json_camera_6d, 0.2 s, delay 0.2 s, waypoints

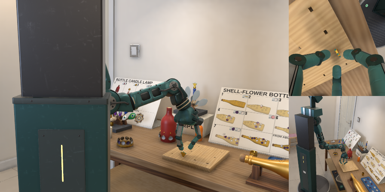R 162 201 1035, -6 99 12, -99 -7 10, 30, tips 0 -23 152, 20 12 152, -20 12 152. Base. Camera 424, 2 -99 -16
{"arm": {"position": [0.162, 0.201, 1.035], "rotation": [-0.111, 0.116, -0.987, -0.992, -0.069, 0.103], "gripper": 0.030, "thumb": [0.000, -0.023, 0.152], "index": [0.020, 0.012, 0.152], "middle": [-0.020, 0.012, 0.152]}, "base": [0.000, 0.000, 0.000]}

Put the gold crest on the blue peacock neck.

{"arm": {"position": [0.162, 0.203, 1.035], "rotation": [-0.112, 0.115, -0.987, -0.992, -0.064, 0.105], "gripper": 0.030, "thumb": [0.000, -0.023, 0.152], "index": [0.019, 0.012, 0.152], "middle": [-0.020, 0.012, 0.152]}, "base": [0.000, 0.000, 0.001]}
